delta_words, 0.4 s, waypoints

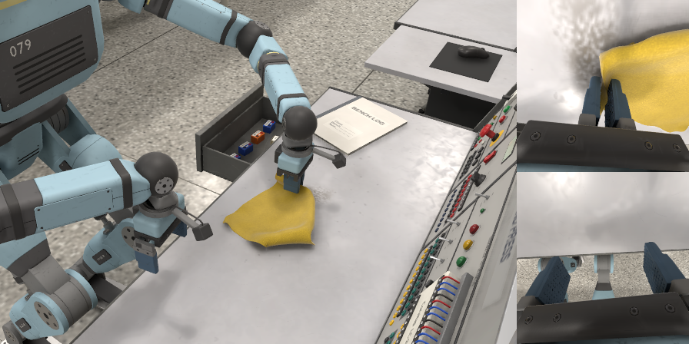R -154 758 741, 0 100 0, -40 0 -92, 94. L 112 831 1026, -1 100 0, -44 0 -90, 10. Camera 1021, 2 61 79, 100 -3 0

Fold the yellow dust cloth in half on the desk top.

R right 4 down 1 away 5 cw 3 L right 2 down 2 away 6 tipaway 0 open 18
